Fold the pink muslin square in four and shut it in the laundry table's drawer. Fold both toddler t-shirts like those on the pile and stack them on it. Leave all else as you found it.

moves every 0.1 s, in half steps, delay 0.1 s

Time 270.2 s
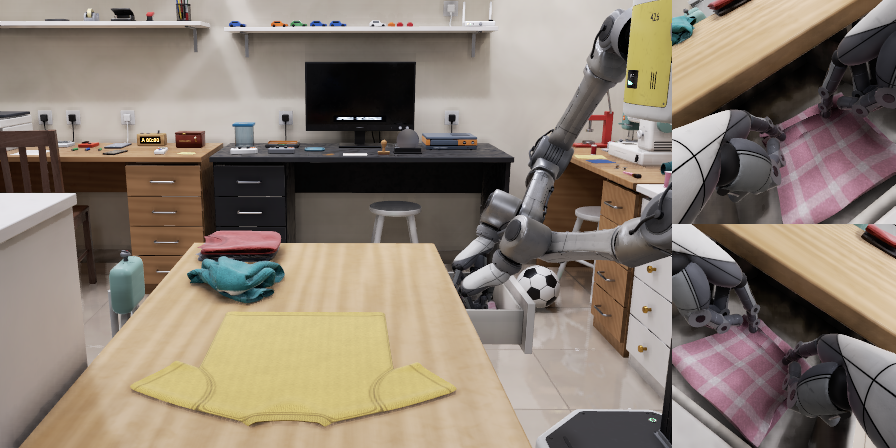C515 R585650635520597483402518488000t527586602i531618631m506544570r490541563e654573714 L585650603516597516598487484000t527415602i531381631m505456570r489459563e650576521

R488506503499502512500 L489506501503500512500
R488506503499500512500 L486506502502500514500e507506508
R488508503499500514500 L484508501502500514500
R488508503498500516500 L486506502502500514500
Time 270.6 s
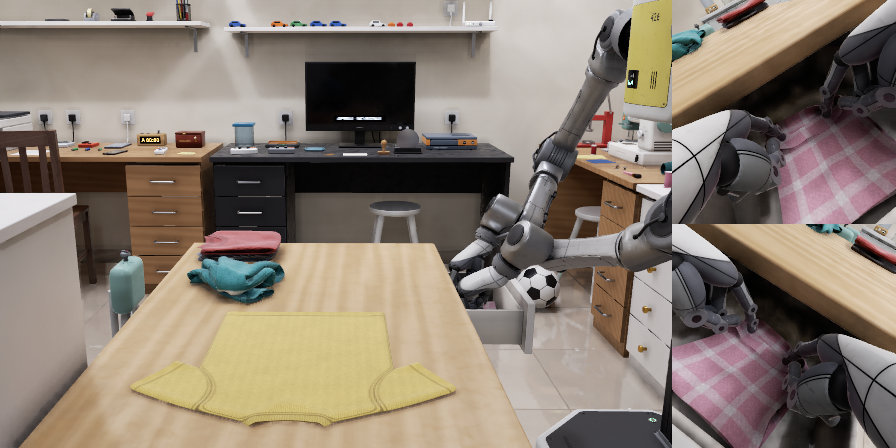C515 R581652635511598482401509488000t527586602i531618631m506544570r490541563e657575713 L582652603507598518599496484000t527415602i531381631m505456570r489459563e652577522

R486508502498500516500 L487506500502498514500
R485508503499500514500 L486506502503498515500
R486506502499500514500 L488508503503500515500
R486506502497500513500 L487510500502500514500
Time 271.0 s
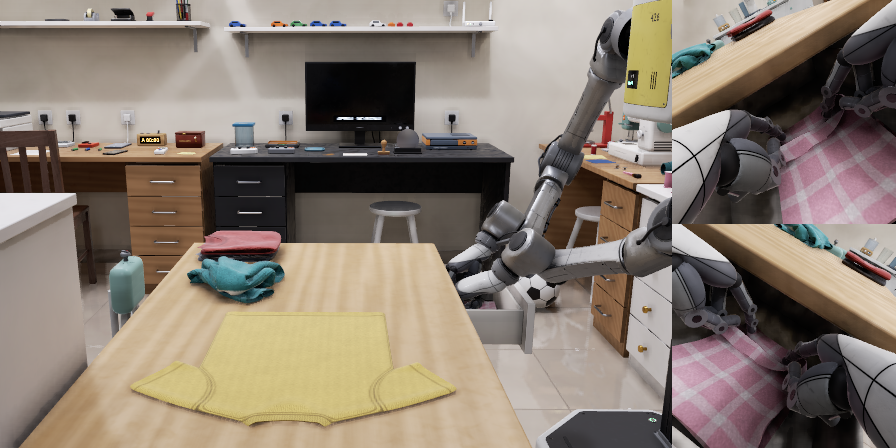C515 R578653636501598481401499488000t527586602i531618631m506544570r490541563e661577711 L578654604497598519599506485000t527415602i531381631m505456570r489459563e655579525

R489508501497500513500 L489508501503500512500
R490506503499500512500 L488506503503500512500
R492504504499500512500 L490506503503500510500
R493504502498500509500 L492504501501500508500
